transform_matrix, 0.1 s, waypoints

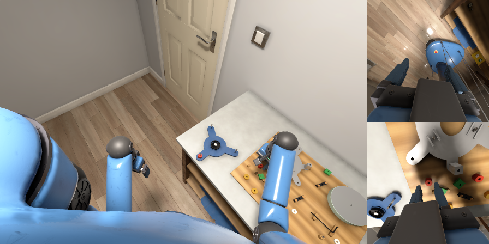R 485 -236 54, 0 1 -100, -55 -84 -1, 32. L 264 286 110, 0 0 -100, 0 -100 0, 94. Base. Camera 98 21 836, 53 17 -83, 31 -95 0
right matrix: 0.836 -0.549 0.000 0.485 -0.549 -0.836 0.007 -0.236 -0.004 -0.006 -1.000 0.054; gripper: 0.032
left matrix: 1.000 0.000 0.001 0.264 0.000 -1.000 0.002 0.286 0.001 -0.002 -1.000 0.110; gripper: 0.094
base: 0.000 0.000 0.000

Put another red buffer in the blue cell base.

right matrix: 0.836 -0.548 0.003 0.486 -0.548 -0.836 -0.001 -0.238 0.003 -0.001 -1.000 0.052
left matrix: 1.000 0.000 0.001 0.264 0.000 -1.000 0.002 0.287 0.001 -0.002 -1.000 0.110
